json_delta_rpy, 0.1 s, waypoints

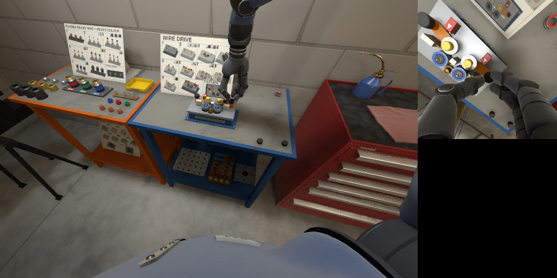R 715 -156 123, 0 0 -100, 36 -93 0, 10, tips 0 -17 176, 15 16 178, -15 16 178. Base. Camera 132 -10 535, 63 -4 -77, -7 -100 0

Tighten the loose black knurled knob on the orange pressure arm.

{"arm": {"position": {"x": -1.3, "y": -1.5, "z": -0.7}, "rotation": {"roll": 0.3, "pitch": 0.0, "yaw": 34.4}, "thumb": {"thumb_x": 0.0, "thumb_y": -0.1, "thumb_z": 0.0}, "index": {"index_x": 0.0, "index_y": -0.3, "index_z": 0.0}, "middle": {"middle_x": 0.0, "middle_y": -0.5, "middle_z": -0.6}}, "base": {"forward": 0.1, "left": 0.0, "turn_left": 0.0}}
